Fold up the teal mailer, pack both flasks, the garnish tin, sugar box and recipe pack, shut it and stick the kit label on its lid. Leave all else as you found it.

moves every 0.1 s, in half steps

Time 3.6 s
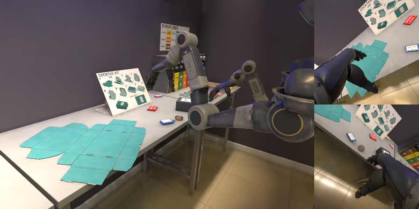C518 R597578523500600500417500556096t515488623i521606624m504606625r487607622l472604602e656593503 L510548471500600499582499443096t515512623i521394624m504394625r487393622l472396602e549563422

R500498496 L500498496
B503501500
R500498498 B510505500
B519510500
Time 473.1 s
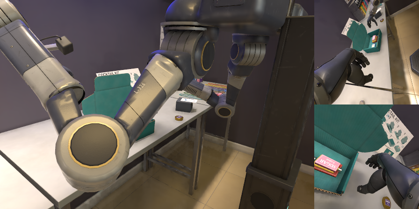C518 R499590516495600506433492574074t515502625i521592626m503591625r488592622l472592608e590571481 L439541379501600508483508402029t515475624i521431626m504431625r488430621l473428609e481537313

R568514556500506500500
R569520554498506498500t500499500m501501500
R569520552496506498500
R571520552496508498500t500499500i500501500m500501500r500501500e528504483
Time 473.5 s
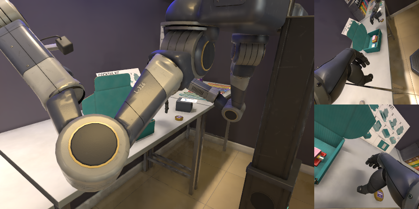C518 R514594528496600505437494577076t515501625i521592626m504592625r488593622l473591608e598573475 L439541379501600508483508402029t515475624i521431626m504431625r488430621l473428609e481537313

R571522552496508498500
R571522554496506496500t500499500m500501500l499504499
R569522554496506496500
R569522554498506498500
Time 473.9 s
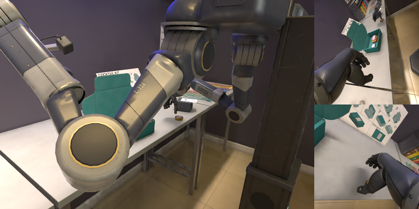C518 R529599540499600502440498580077t515500625i521593626m504593625r488593622l472594607e603574472 L439541379501600508483508402029t515475624i521431626m504431625r488430621l473428609e481537313

R569524554
R567526551500502500500
R556522542e520494504
R539516528
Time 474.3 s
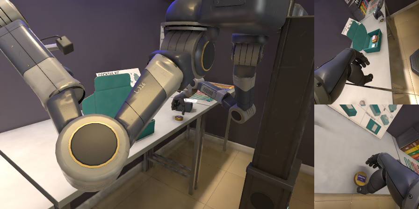C518 R542604550499600502441498581078t515500625i521593626m504593625r488593622l472595607e607573471 L440541379501600508483508402029t515475624i521431626m504431625r488430621l473428609e481537313

R521508514
R508502503
hold
hold
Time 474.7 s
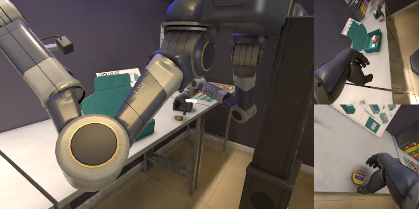C518 R543605551499600502441498581078t515500625i521593626m504593625r488593622l472595607e608573471 L439541379501600508483508402029t515475624i521431626m504431625r488430621l473428609e481537313

hold
hold
R500512498498500500500
R498524496
R500528496
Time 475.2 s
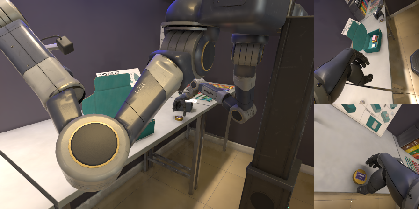C518 R543607551499600501441499581078t515500625i521593626m504593625r488593622l472595607e608573471 L440541379501600508483508402029t515475624i521431626m504431625r488430621l473428609e481537313

R502526496
R502522498
R502520498
R502518500
